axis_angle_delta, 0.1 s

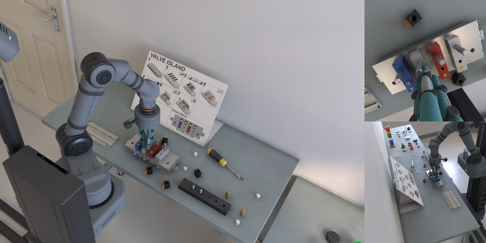R 403 20 932, 0 0 -100, 34 -94 0, 14. Base. Camera -434 -607 2087, 63 35 -69, 55 -83 7

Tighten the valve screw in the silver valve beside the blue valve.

rotation: 0.00 0.00 1.00 27.5
base: 0.0 0.0 0.0
